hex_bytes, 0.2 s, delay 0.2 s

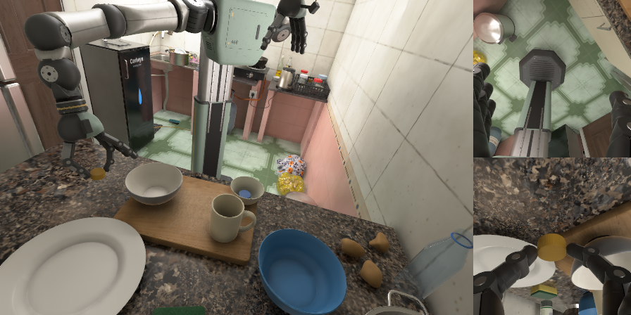R -307 399 468, 28 93 -23, 63 0 77, 31, tips 0 -25 145, 23 95 135, 0 23 147, -23 95 135. L 166 81 826, 0 100 0, -86 0 -51, 126, tips 0 76 145, 23 -74 147, 0 -74 147, -23 -74 147. Camera 509, 8 55 83, 99 -15 0

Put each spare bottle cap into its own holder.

67E98F7DC800800800E0D800800800800800800800800800800800800800800800800800800000800800800800800800800800800800800800
